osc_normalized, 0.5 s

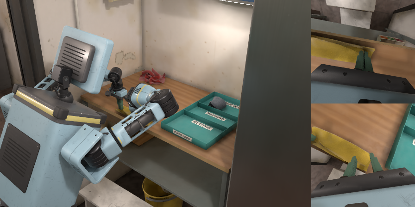R 586 -32 67, 59 19 -78, 56 -79 24, 38. L 584 163 34, 9 -5 -99, 8 100 -5, 2. Base. Camera -555 -1113 969, 66 58 -47, 66 -75 0

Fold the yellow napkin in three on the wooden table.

[0.023, -0.039, 0.009, -0.167, 0.282, 0.441, 0.25, 0.000, 0.000, 0.000, 0.000, 0.000, 0.000, 0.97, 0.000, 0.000, 0.000]
